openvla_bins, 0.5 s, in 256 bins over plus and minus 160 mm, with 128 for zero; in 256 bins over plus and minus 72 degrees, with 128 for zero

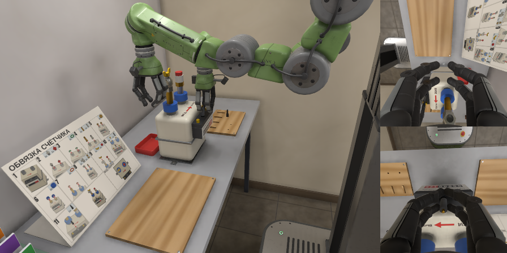R 65 -73 1108, 7 88 47, -36 46 -81, 0, tips 18 -5 146, 18 8 146, -18 13 146, -18 -15 146. L -127 -86 914, 7 89 46, -93 -11 35, 15, tips 19 15 147, 18 -15 146, -18 -15 146, -18 15 147. Base. Camera 1370, -7 -88 -46

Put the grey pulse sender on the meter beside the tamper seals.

129 135 132 128 128 128 0 128 128 128 128 128 128 128 128 128 128 128 128 128 128 128 128 128 128 30 128 128 128 128 128 128 128 128 128 128 128 128 128 128 128
